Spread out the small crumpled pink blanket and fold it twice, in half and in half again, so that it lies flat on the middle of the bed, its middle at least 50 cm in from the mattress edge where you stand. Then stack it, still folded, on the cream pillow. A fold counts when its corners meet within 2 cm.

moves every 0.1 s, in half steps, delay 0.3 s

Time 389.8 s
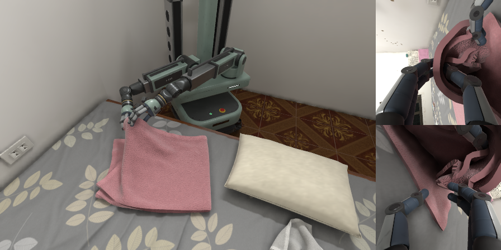C547 R424679405527529408456419462036t500473645i512526647m488526646e428659476 L434652394429526434519597517003t500514647i512494648m488493648e493639454

R486468493494498506500
R488468495494498506500
R488468495494498506500
R490468494494498506500
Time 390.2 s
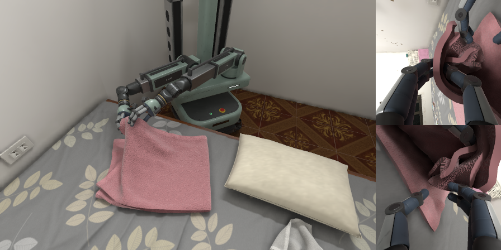C547 R421675402526527408456418463036t500473645i512526647m488526646e425657474 L434652394429526434519597517003t500514647i512494648m488493648e493639454

R492476496
hold
R500494500498500500500
hold
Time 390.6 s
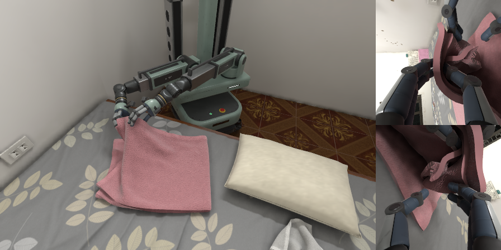C547 R418669401527525407460415466036t500473645i512526647m488526646e422653473 L434651394429526434519597517003t500514647i512495648m488493648e493638454

R502498500
hold
R506500500502500498500
R514504499504500492500
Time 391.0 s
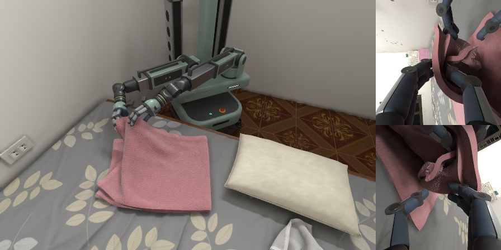C547 R418668401527524407461414466036t500473645i512526647m488526646e422653473 L434652394429526434519597517003t500514647i512495648m488493648e493638454

R522508497503502486500
R526510497505502482500
R528508497505502482500
R526502495505502482500
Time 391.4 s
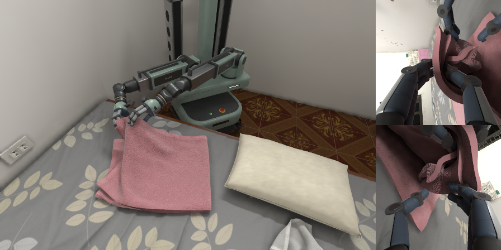C547 R420669401527525407457417465036t500473645i512526647m488526646e424654473 L434652394429526434519597517003t500514647i512494648m488493648e493638454

R524500491505502484500
R523498489505502484500
R521494489505500486500 L500498500
R516486489504500490500
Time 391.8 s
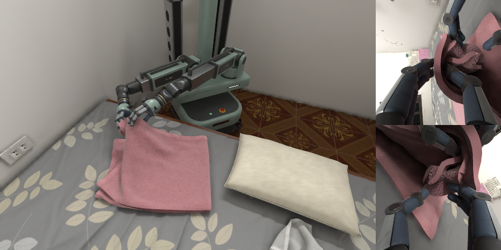C547 R424671400529524407448423464036t500473645i512526647m488526646e427655472 L434652394429526434519597517003t500514647i512495648m488493648e493638454

R510484492502500494500
hold
hold
hold
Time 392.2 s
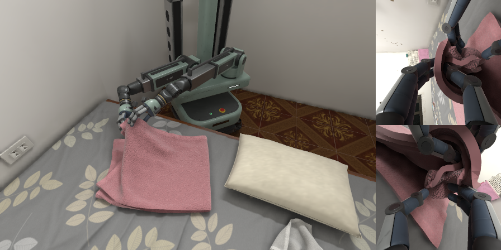C547 R427670398530525408443427462036t500473645i512526647m488526646e428654471 L434652394429526434519597517003t500514647i512494648m488493648e493639453

Rt500505500i500495500m500496500
hold
Ri500495500m500496500
Rt500505500i500495500m500496500
Rt500505500i500495500m500496500
Ri500495500m500496500
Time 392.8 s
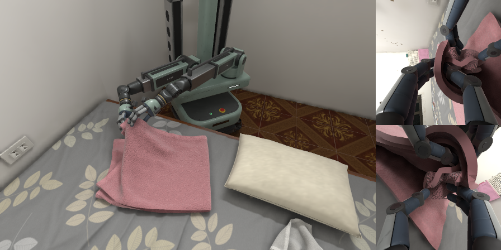C547 R427669398530524408442428462028t500477645i512522646m488523646e428654470 L434652394429526434519597517003t500514647i512494648m488493648e493639453

Rt500505500i500495500m500496500
Rt500504500i500495500m500496500
Rt500504500i500495500m500496500
Rt500504500i500495500m500496500
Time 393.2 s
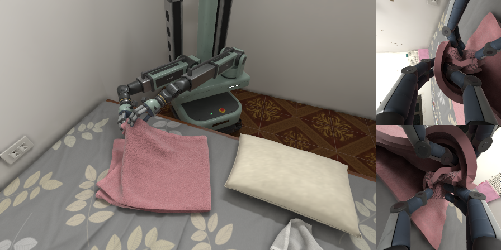C547 R427669398530524408442428462019t500482645i512517647m488519646e428654470 L434652394429526434519597517003t500514647i512495648m488493648e493639453

Rt500504500i500495500m500496500
Rt500504500i500495500m500496500
Rt500505500i500495500m500496500
Ri500494500m500496500
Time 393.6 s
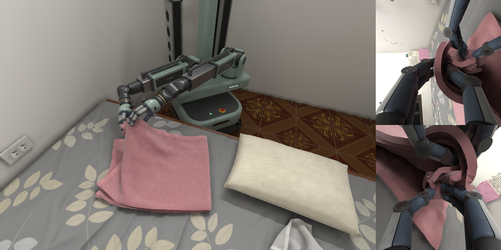C547 R427669398530524408442428462011t500486645i512512647m488515646e428654470 L434652394429526434519597517003t500514647i512495648m488493648e493639453

Rt500505500i500494500m500496500
Rt500505500i500494499m500501500
Rt500505500i500494499
Rt500505500
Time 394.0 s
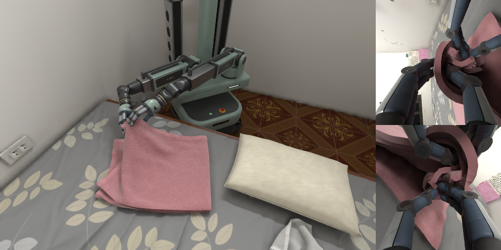C547 R427669398530524408442428462001t500491645i512507647m488510646e428654470 L434652394429526434519597517003t500514647i512495648m488493648e493639453

Rt500502499i500497499m500498500
Rt500505497i500494497m500494498
Rt500509495i500491496m500491497
Rt500510495i500491496m500492497
hold
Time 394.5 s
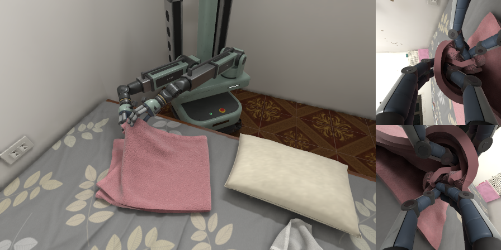C547 R427669398530524408442428462000t500495646i512503647m488511646e428654470 L434652394429526434519597517003t500514647i512495648m488493648e493639453

Rt500508496
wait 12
R492500504498500506500t500505497i500494497m500498499
R484500509497500512500t500495499i500505499m500506501
R479502513495498516500t500483501i500514500m500515502
R477502513495498518500t500481501i500520500m500517502
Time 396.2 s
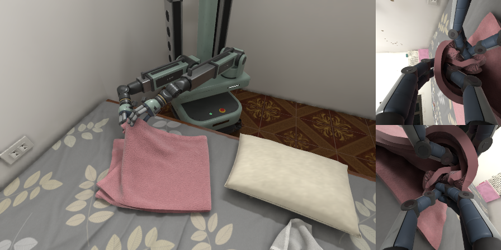C547 R427669398530524408442428462000t500497645i512502647m488505645e428654470 L434652394429526434519597517003t500514647i512495647m488493648e493639453

R473500513493498520500t500483501
R471500511493498520500
R469500512495498520500
R469502512495498518500t500499500
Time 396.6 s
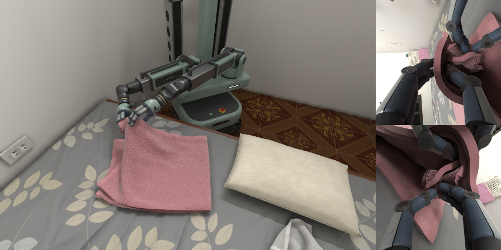C547 R423670400529524407450422464018t500482645i512516647m488518647e425654472 L434652394429526434519597517003t500514647i512495647m488493648e493639453

R469508516497498516500
R467518518499498514500
R465526520503498514500
R465528520503498512500
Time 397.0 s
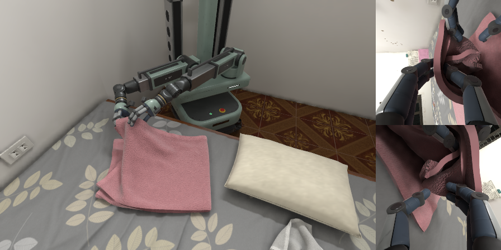C547 R418670402527524407460415466030t500476645i512523647m488523647e421655473 L434652394429526434519597517003t500514647i512495647m488493648e493639453

R477520515502498508500
hold
R498500502
hold
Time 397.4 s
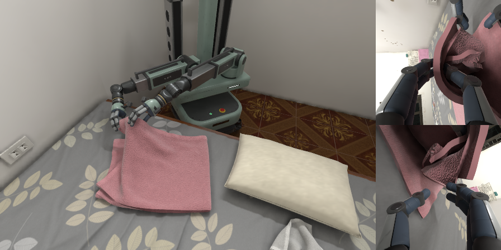C547 R412674405526527407466413465030t500476645i512523647m488523647e417657475 L434652394429526434519597517003t500514647i512495647m488493648e493639453

hold
hold
hold
hold
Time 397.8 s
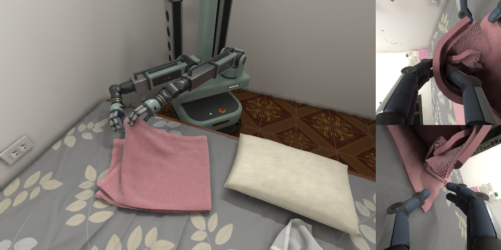C547 R411676406526528408467412465030t500476645i512523647m488523647e416658476 L434652394429526434519597517003t500514647i512495647m488493648e493639453

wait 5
R506496498502500498500t500495500i500505500m500505500
R510494498502502492500t500484500i500517500m500517500
R514492495504504490500t500477500i500524500m500524500
R514492497503504488500
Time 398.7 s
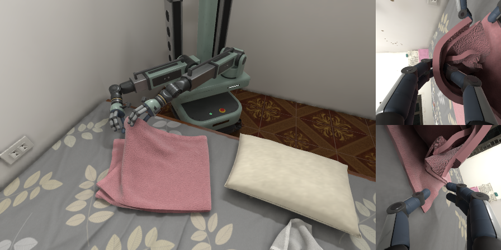C547 R411676406526528408467412465030t500476645i512523647m488523647e416657476 L434652394429526434519597517003t500514647i512495647m488493648e493639453

R514492497503504488500
R512494497503504486500
R512494497503504488500
R512494497503504488500t500499500
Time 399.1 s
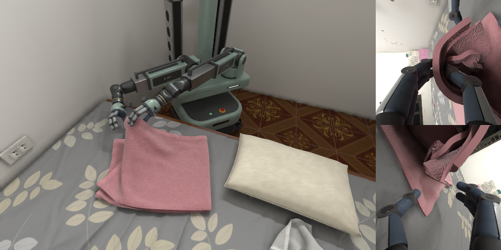C547 R413675405526528408460416463075t500454645i512546647m488546647e418657475 L434652394429526434519597517003t500514647i512495647m488493648e493639453

R512492497503504488500
R514492497503504488500
R518490493503502488500
R523488489501502488500
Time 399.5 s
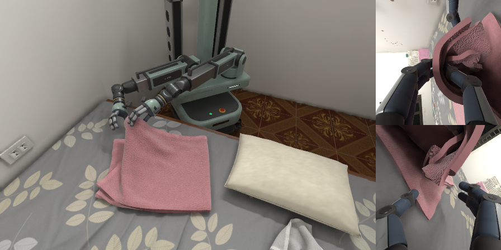C547 R415674405526528408454419463078t500452645i512547647m488547647e419656475 L434652394429526434519597517003t500514647i512495647m488493648e493639453

R525484487501502488500
R527484487501504488500
R527484485502504490500
R527484483502504490500
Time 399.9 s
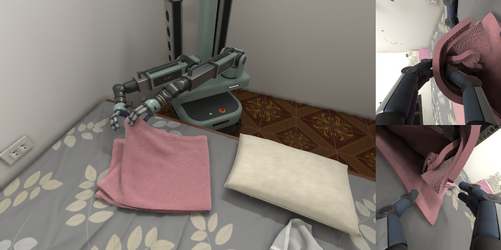C547 R418672403527527408447424462078t500452645i512547647m488547647e423655474 L434652394429526434519597517003t500514647i512495647m488493648e493639454

R521482475500502492500
R512480465
R508480458498500498500
R506480458496500500500
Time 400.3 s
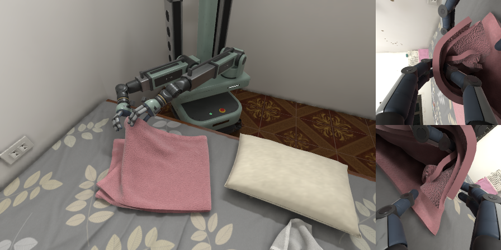C547 R422670400526526407441428463078t500452645i512547647m488547647e426654472 L434652394429526434519597517003t500514647i512495647m488493648e493639454

R505486470
R503490484498500500500
hold
hold
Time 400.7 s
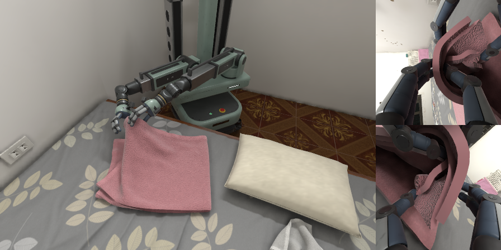C547 R424667393527525407441428464078t500452645i512547647m488547647e426652466 L434652394429526434519597517003t500514647i512495647m488493648e493639453

R502498500
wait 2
R502496500
R504494500 L500498500
R506490500
R504490500t500501500i500499500
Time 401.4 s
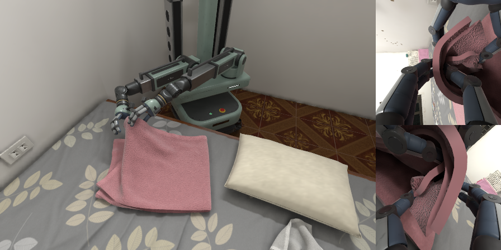C547 R424667393527524407441428464078t500452645i512547647m488547647e427652466 L434652394429526434519597517003t500514647i512495647m488493647e493639453

R494488500498498506500m500499500 L500500500
R480488501496496510500m500500499
R472488501497496514500t500504500i500497500m500497500
R468488502495496516500t500502500 L498500502
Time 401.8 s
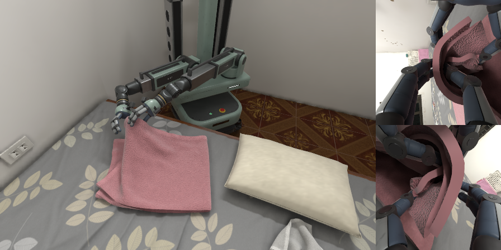C547 R424666393527524407441427464077t500452645i512547647m488547647e427651466 L434652394429526434519597517003t500514647i512495647m488493647e493639453

R470490503495494522500t500503500 L496506502
R472492505493492528500t500502500i500497500m500497500 L494514502
R472496507494490532500t500503500 L494520502
R472496507494488534500t500503500i500496500m500496500 L492522504502500500500
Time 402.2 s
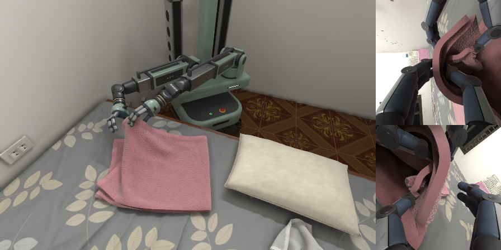C547 R419664393527524407450421465072t500455645i512544647m488545647e422650465 L433652394429525434519597517003t500514647i512495647m488493647e492639454

R476496509492488534500t500503500i500498500m500498500 L492522504
R482496509492486536500t500504500i500496500m500496500 L492522504502500498500
R484496509492486538500i500498500m500498500 L492522502
R484498509492486536500t500503500i500496500m500496500 L492522502
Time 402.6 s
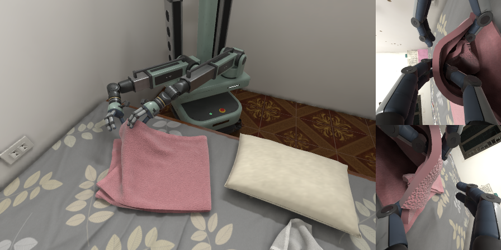C547 R414664394528526408466413465067t500458645i512542647m488542647e418649466 L432656394429526434519597518003t500514647i512495647m488493647e492642454

R488506509495490530500t500503500 L492522504
R492516506499492522500i500496500m500496500 L492524504502500498500
R494524504503494516500t500503500i500498500 L490526504
R494526504503496514500i500497500m500497500 L490526504504500498500
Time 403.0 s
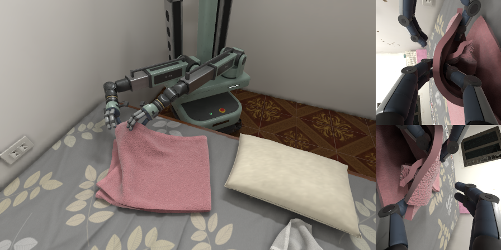C547 R411664396530528409491406468060t500461645i512538647m488538647e414648466 L431661395429527435520596518003t500514647i512495647m488493647e490645454

R494526504503496512500t500504500 L490526504
R494526504503496512500t500502500i500497500m500497500 L490526504502500496500
R494526504505494512500t500504499i500497499m500497499 L490526504502500496500
R492526504505494514500t500502500i500497500m500497500 L490526504
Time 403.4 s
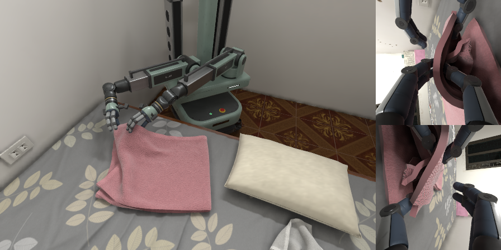C547 R410668396530531410499406467055t500464645i512536647m488536647e413649466 L429665396430529435521596520003t500514647i512495647m488493647e488648455

R492526504505494514500t500504500 L492526502504500498500
R494524504503496512500t500500501i500500501m500500501 L492524502
R496516502i500499500m500499500 L494516502
R498508502 L496508502
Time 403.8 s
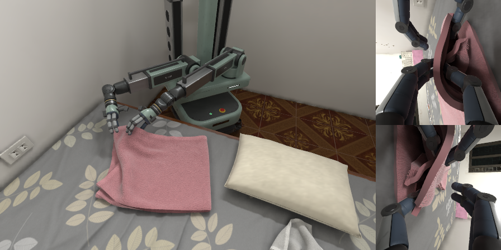C547 R409674397530536412508407465048t500467645i512532647m488532647e411652466 L427671397430531435523595521003t500514647i512495647m488493647e486652455

Rt500499500
hold
hold
hold
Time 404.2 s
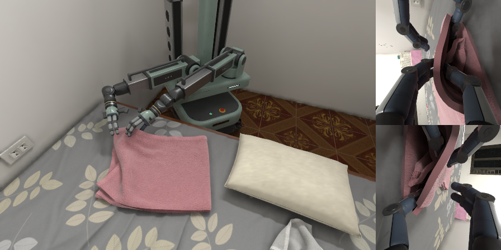C547 R408676398530537412512407465048t500467646i512532647m488532647e410653466 L426673397430532436523595522003t500514647i512495647m488493647e485653455

L502498500
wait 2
R500490502490500498500t500503500i500498500m500497500
R498484506482500495500t500506500i500495500m500495500
R496480508474500491500m500495500
R496478510471500489500t500506500i500495500m500495500
R498478508470500491500t500505500i500495500m500495500
R498480508472500491500t500504499i500498500m500498500
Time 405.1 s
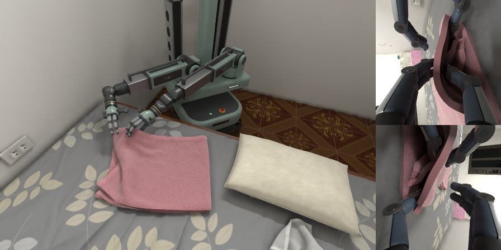C547 R408675398530533411511406469044t500469646i512530647m488530647e410654467 L426673397430532436523595522003t500514647i512495647m488493647e485653455

R502486508480500493500t500507498i500495499m500495499
R508492508488498497500t500501500i500498500m500499500
R514496505494498498500m500499500
R516498505496498498500
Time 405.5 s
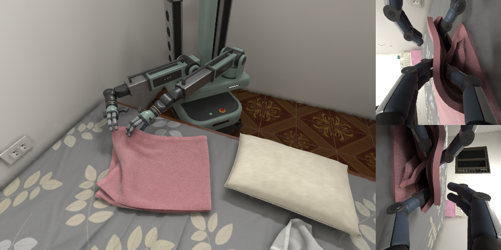C547 R407671400532514406504401487032t500475646i512525647m488524647e409661470 L426673397430532436523595522003t500514647i512495647m488493647e485653455

R516498505t500499500
R516500505498498500500
R516500505496498500500
R514500505
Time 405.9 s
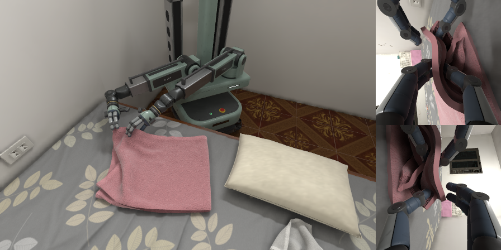C547 R409671401533509406503400491030t500476646i512523647m488523646e411663472 L426673397430532436523595522003t500514647i512495647m488493647e485653455

R510498504
hold
hold
hold
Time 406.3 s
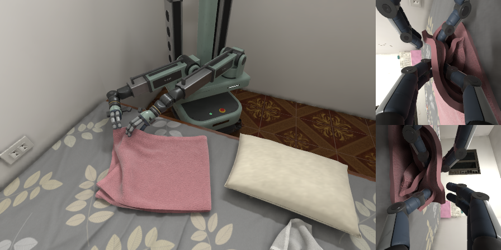C547 R412671402534507406503400493030t500476645i512523647m488523647e412663472 L426673397430532436523595522003t500514647i512495647m488493647e485653455

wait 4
R496502500510500504500t500496500i500504500m500504500
R492506502522502507500t500488500i500512500m500512500
R488508503531502511500
R490510502533504512500
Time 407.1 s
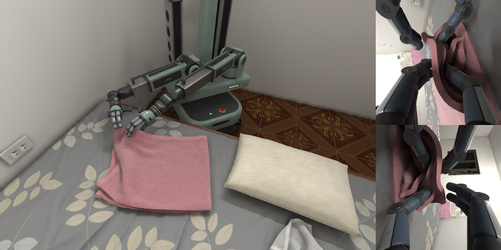C547 R412671402534508406503400493030t500476645i512523647m488523647e413663472 L426673397430532436523595522003t500514647i512495647m488493647e485653455

R494512506531502511500
R501512512529504511500
R505514516528504509500
R511514516526504509500
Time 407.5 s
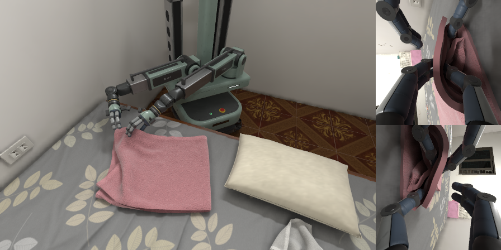C547 R410674402531527409509404474053t500465645i512534647m488535647e412656471 L426673397430532436523595522003t500514647i512495647m488493647e485653455

R519514511520502507500
R530508505514500505500
R536506500510500504500
R538504500
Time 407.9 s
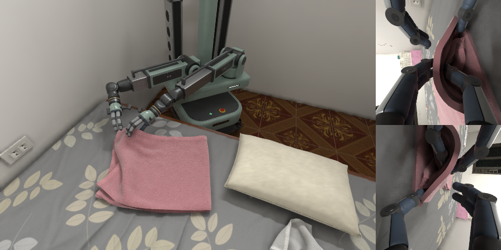C547 R411677405528542414513409460054t500464645i512535647m488535647e415651471 L426673397430532436523595522003t500514647i512495647m488493647e485653455

R526504501504500502500
hold
Lt500473486i500519490m500519490
Ri500501500
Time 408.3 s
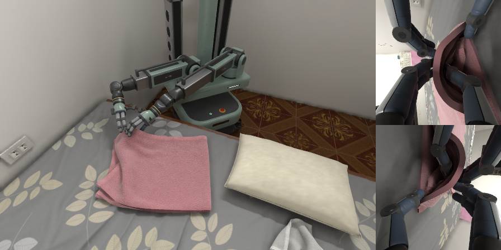C547 R416678405527547416514412456053t500464645i512534646m488535647e420650471 L426673397430532436523595522003t500514647i512495647m488493647e485653455

Lt500470483i500521488m500521488
Lt500468481i500523487m500523487
R502496498500502496500 L500498502506498504500
R500492496502508490500i500502501 L500498502515494513500
R496490494503512484500 L502500502523490521500
R494488492503516482500 L502500500527488527500t500470483i500521488m500521488
